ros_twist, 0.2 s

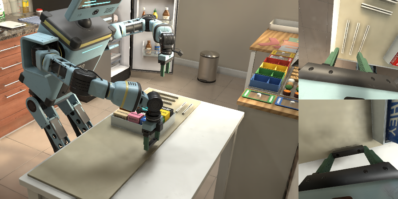R 643 -199 48, 0 0 -100, 2 100 0, 89. L 434 351 168, 0 0 -100, -1 -100 0, 56. Base. Camera 1202 -1352 876, -41 81 -43, 88 47 5

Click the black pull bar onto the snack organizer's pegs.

right_twist: {linear: {x: 0.003, y: 0.004, z: 0.201}, angular: {x: 0.00, y: 0.00, z: 0.00}}
right_gripper: {position: 0.078}
left_twist: {linear: {x: 0.000, y: 0.000, z: 0.000}, angular: {x: 0.00, y: 0.00, z: 0.00}}
left_gripper: {position: 0.056}
cmd_vel: {linear: {x: 0.000, y: 0.000}, angular: {z: 0.00}}
